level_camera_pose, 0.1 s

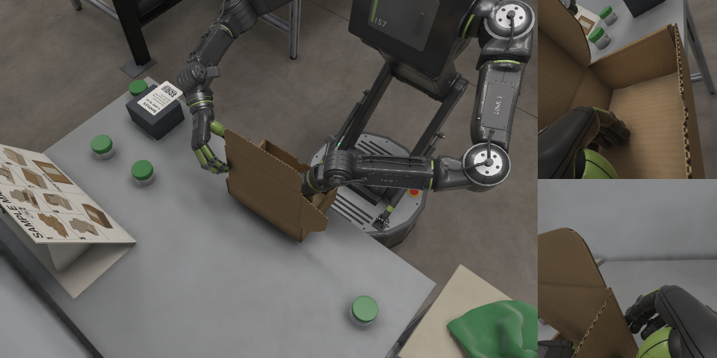R -110 865 595, 69 57 -44, -48 -8 -87, 34, tips 13 26 123, 21 74 125, 4 75 125, -13 74 122, -27 77 109. L 33 1004 556, -1 100 0, 99 1 -12, 74, tips 15 0 124, 21 -91 125, 4 -88 124, -13 -91 122, -27 -92 108. Base. Camera 1801, -2 85 53, 100 2 0
R472716399569557456452492413034t500500500i500500500m500500500r500500500l500500500 L508751389499600500599501488074t500500500i500500500m500500500r500500500l500500500 B500500500

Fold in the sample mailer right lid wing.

R475714393570557456452492413000t505527491i500484496m500491498r500496500l500495500 L509755389500600500599501488071t500496500m500498500
